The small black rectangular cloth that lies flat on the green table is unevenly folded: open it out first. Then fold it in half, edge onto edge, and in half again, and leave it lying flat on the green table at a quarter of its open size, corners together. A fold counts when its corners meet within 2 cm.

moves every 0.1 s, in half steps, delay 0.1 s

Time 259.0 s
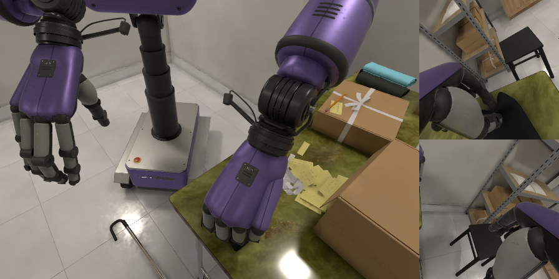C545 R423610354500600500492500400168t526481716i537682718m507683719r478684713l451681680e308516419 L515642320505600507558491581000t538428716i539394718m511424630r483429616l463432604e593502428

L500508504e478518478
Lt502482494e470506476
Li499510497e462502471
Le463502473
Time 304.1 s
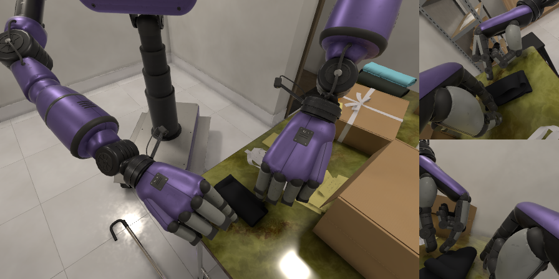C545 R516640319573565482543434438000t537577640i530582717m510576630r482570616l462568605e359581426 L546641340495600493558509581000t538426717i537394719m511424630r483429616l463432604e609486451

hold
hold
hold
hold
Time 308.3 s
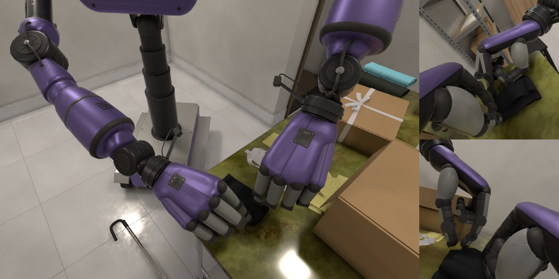C545 R525643321573566481543434438000t537577640i530585718m510576630r482570616l462568605e369583429 L544638335495600493558508581000t538426717i537394719m511424630r483429616l463432604e604482447

L504508507
Ri500499500 L503510505
L502508503
L502506503
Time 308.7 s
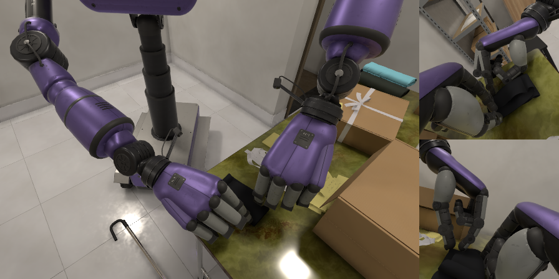C545 R525643321573566481543434438000t537577640i530585718m510576630r482570616l462568605e369583429 L544640336495600493558509581000t538426717i537394719m511424630r483429616l463432604e606485448

hold
hold
R497498506
R493494504
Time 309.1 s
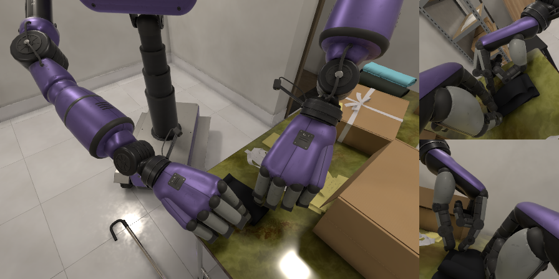C545 R525643321573565481543434438000t537577640i530583718m510576630r482570616l462568605e369583429 L544640336494600493558509581000t538426717i537394719m511424630r483429616l463432604e607486448

R488490500
R487488501
R484488500
R482490501
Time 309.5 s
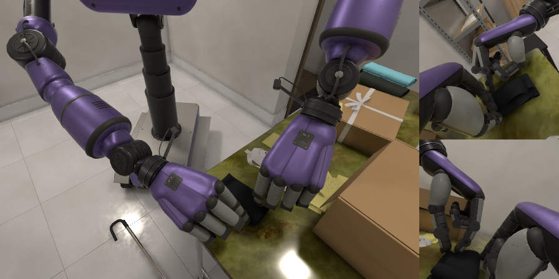C545 R524641320573565481543434438000t537577640i530582717m510576630r482570616l462568605e367581428 L544640336494600493558509581000t538426717i537394719m511424630r483429616l463432604e607486448

R479492501
R480494502
R486496504
R490498503
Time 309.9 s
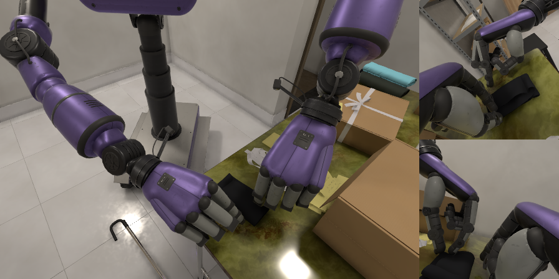C545 R520639318573566481543434438000t537577640i530582717m510576630r482570616l462568605e363580427 L544640336494600493558509581000t538426717i537394719m511424630r483429616l463432604e607486448

R495500508
hold
hold
hold
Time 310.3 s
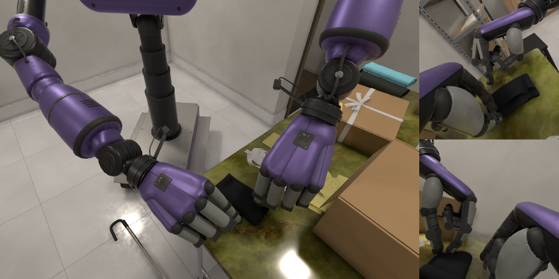C545 R518639317573566481543434438000t537577640i530582717m510576630r482570616l462568605e362579426 L544640336494600493558509581000t538426717i537394719m511424630r483429616l463432604e607486448

R504504511
R509506516
R515506521
R515506521
R512504521
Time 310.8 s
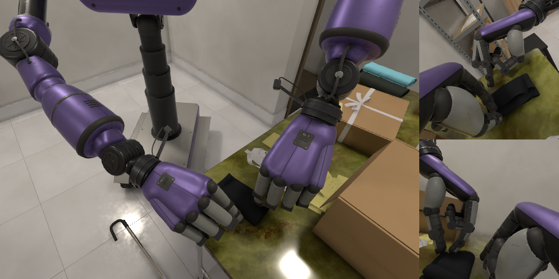C545 R520639319573566482543434438000t537577640i530582717m510576630r482570616l462568605e363580427 L544640336494600493558509581000t538426717i537394719m511424630r483429616l463432604e607486448

R507502517
hold
R502502511
hold
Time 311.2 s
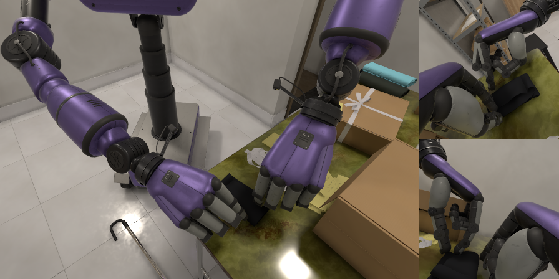C545 R522640321573566481543434438000t537577640i530582717m510576630r482570616l462568605e364582428 L544640336494600493558509581000t538426717i537394719m511424630r483429616l463432604e607486448

hold
L502494503
L503488505
L504482511
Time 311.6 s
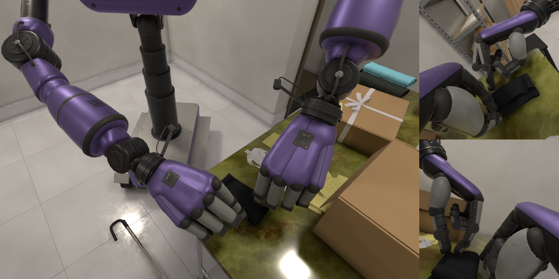C545 R522640321573566481543434438000t537577640i530582717m510576630r482570616l462568605e364582428 L544640336494600493558509581000t538426717i537394719m511424630r483429616l463432604e607485448

L508482518
L513488522
L514496520
L509500511
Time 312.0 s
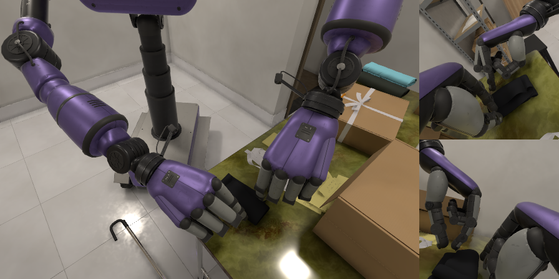C545 R522640321573565481543434438000t537577640i530582717m510576630r482570616l462568605e364582428 L545637339494600492557510581000t538426717i537394719m511424630r483429616l463432604e608483452

hold
hold
L506500515
L515504526
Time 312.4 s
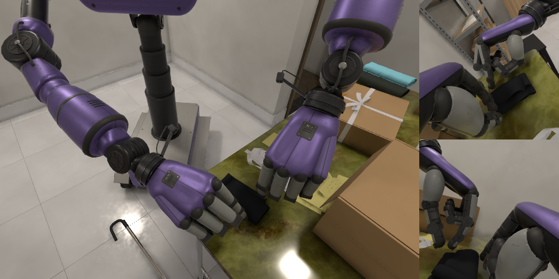C545 R522640321573566481543434438000t537577640i530582717m510576630r482570616l462568605e364582428 L546637340494600493558509581000t538426717i537394719m511424630r483429616l463432604e609483452

L516506528
L514504520
L507502512
hold
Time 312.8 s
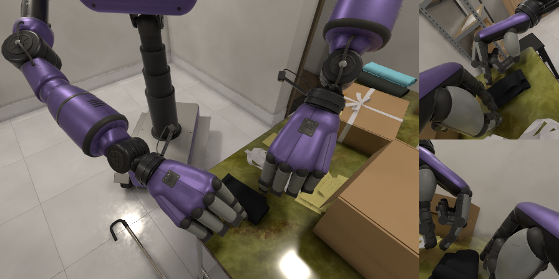C545 R522640321573566481543434438000t537577640i530582717m510576630r482570616l462568605e364582428 L549639345495600492558510581000t538426717i537394719m511424630r483429616l463432604e612484456

hold
hold
R499494505 L503502505
R498488501 L507508508
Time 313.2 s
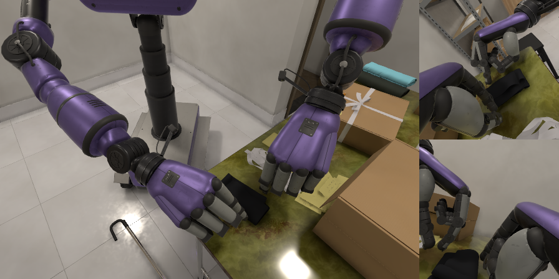C545 R522640321573566481543434438000t537577640i530582717m510576630r482570616l462568605e364582428 L549639345494600493558509581000t538426717i537394719m511424630r483429616l463432604e612484456

R501482502 L507510508
R506480506 L505510504
R512480512 L500504500
R515484514 L496500498
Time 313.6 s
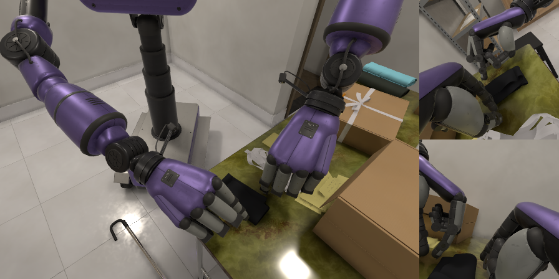C545 R523637320573565481543434438000t537577640i530582717m510576630r482570616l462568605e364580427 L550641346495600493558509581000t538426717i537394719m511424630r483429616l463432604e613485456

R518490519 L492498495
R518494519 L492498495
R516498519 L493496492
R512500516 L492494491t499500499
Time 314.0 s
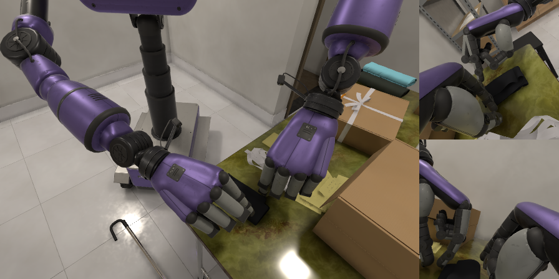C545 R526634321573566482543435438000t537577640i530582717m510576630r482570616l462568605e366580427 L549642344495600493558508581000t538426717i537394719m511424630r483429616l463432604e612486454

L493496492
L493498492t500500499
L495498496t501500500
L496498498
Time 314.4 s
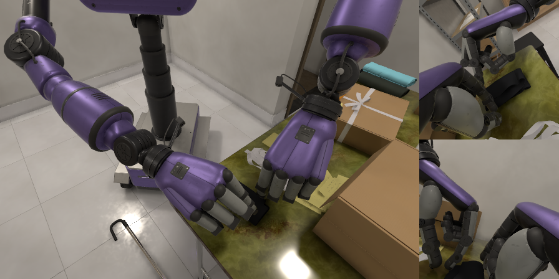C545 R528634322573566481543434438000t537577640i530582717m510576630r482570616l462568605e367581428 L547642342495600493558508581000t537426716i537394719m511424630r483429616l463432604e610486452

hold
hold
L499496503
hold
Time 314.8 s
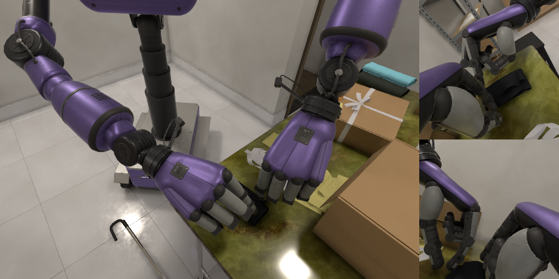C545 R528634322573566481543434438000t537577640i530582717m510576630r482570616l462568605e367581428 L546642341495600493558509581000t538426716i537394719m511424630r483429616l463432604e610486451

hold
hold
R502506511
R500514512
R499520510
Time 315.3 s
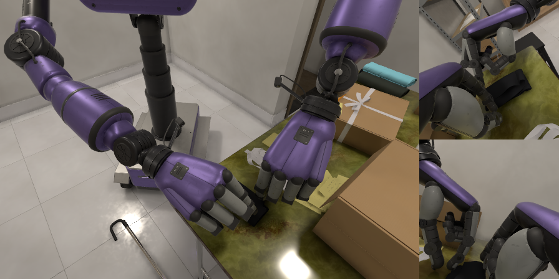C545 R528634322573566481543434438000t537577640i530582717m510576630r482570616l462568605e367581428 L546642341495600493558509581000t538426716i537394719m511424630r483429616l463432604e610486452

R498522508
R501522509
R502522511
R500522512
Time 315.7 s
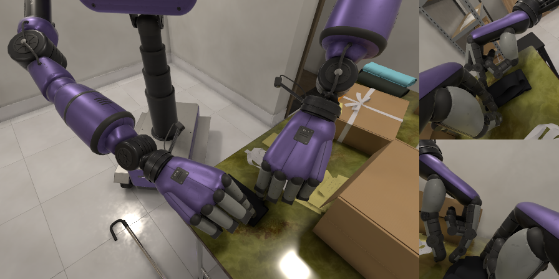C545 R528639322573565482543434438000t537577640i530582717m510576630r482570616l462568605e369582429 L546642341495600493558509581000t538426716i537394719m511424630r483429616l463432604e610486452

R499522510
R498518508
R498516508i500502501
R498516508
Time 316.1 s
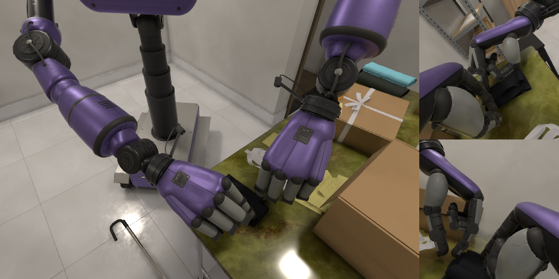C545 R528642323574565482543434438000t537577640i530583718m510576630r482570616l462568605e371583430 L546641341495600493558509581000t538426716i537394719m511424630r483429616l463432604e610486452

hold
hold
R498504508
R498494508
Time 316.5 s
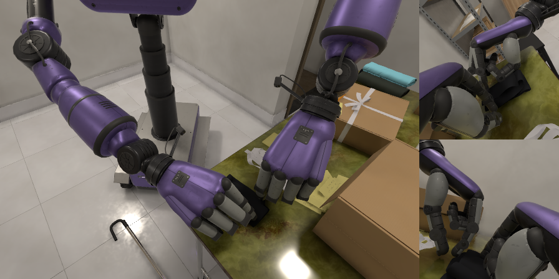C545 R528642323574565482543434438000t537577640i530586719m510576630r482570616l462568605e371583430 L546642342495600493558509581000t538426716i537394719m511424630r483429616l463432604e610486452

R496484509i500498499
R495474512
R490472518
R486476524i500499500
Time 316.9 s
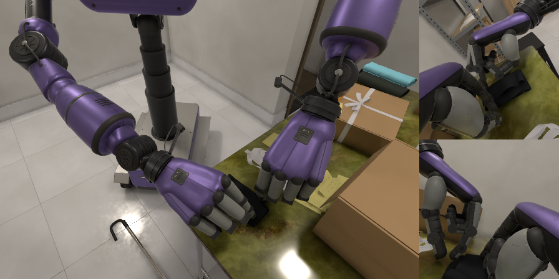C545 R527639322573566481543434438000t537577640i530583718m510576630r482570616l462568605e368583429 L546642341495600493558509581000t538426716i537394719m511424630r483429616l463432604e610486452

R482482525
R482488529i500500501
R486492527
R493494523
